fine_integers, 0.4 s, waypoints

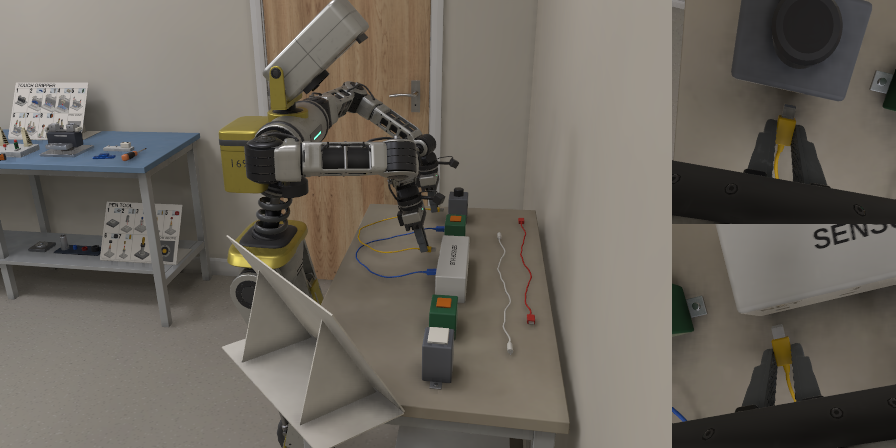R 374 122 46, 28 0 -96, 0 -100 0, 17. L 377 438 44, 17 0 -98, 0 -100 0, 17. Base. Camera 529 -1581 806, -22 90 -37, 98 22 -4
37371,12203,4594,31071,-1,4452,1684,37711,43789,4389,31267,-71,2726,1680,0,0,0

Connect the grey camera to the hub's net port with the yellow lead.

38186,11392,4466,31068,-20,4438,0,38339,44603,4485,31267,-64,2727,0,3,0,0
